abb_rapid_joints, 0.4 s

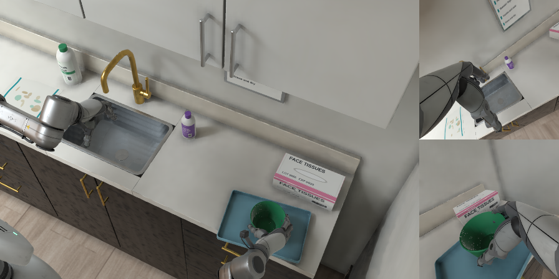R joints 1 52 -17 109 5 -40 118, 643 -434 54, 64 49 -59, 61 -79 1, 100, tips 10 -2 135, 26 117 131, 7 111 136, -11 107 132. L joints 81 55 -55 133 66 -100 89, 571 107 324, 0 0 -100, -100 0 0, 104, tips 9 10 133, 25 -112 135, 6 -113 135, -11 -113 131. Torso joints 755. Camera -79 -598 1549, 51 26 -82, 45 -89 0
T_ROB_R: MoveAbsJ [1.1,51.5,-17.1,108.7,4.7,-40.4,117.9], vmax, fine, tool0;
T_ROB_R: g_MoveTo 100.0;
T_ROB_R: Set_thumb [9.9,-2.2,134.9];
T_ROB_R: Set_index [26.1,117.5,130.9];
T_ROB_R: Set_middle [7.3,110.6,136.2];
T_ROB_R: Set_ring [-10.8,106.6,132.0];
T_ROB_L: MoveAbsJ [80.9,55.3,-55.4,133.0,65.8,-100.4,89.1], vmax, fine, tool0;
T_ROB_L: g_MoveTo 103.7;
T_ROB_L: Set_thumb [8.8,9.9,133.1];
T_ROB_L: Set_index [24.9,-112.5,134.8];
T_ROB_L: Set_middle [6.5,-112.5,135.3];
T_ROB_L: Set_ring [-11.4,-113.3,131.3];
Set_torso [754.9];

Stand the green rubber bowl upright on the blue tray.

T_ROB_R: MoveAbsJ [1.1,51.4,-17.0,108.7,4.7,-40.3,117.9], vmax, fine, tool0;
T_ROB_R: g_MoveTo 102.4;
T_ROB_R: Set_thumb [9.9,-3.2,134.9];
T_ROB_R: Set_index [26.3,118.8,129.4];
T_ROB_R: Set_middle [7.4,112.5,134.9];
T_ROB_R: Set_ring [-10.8,107.6,132.0];
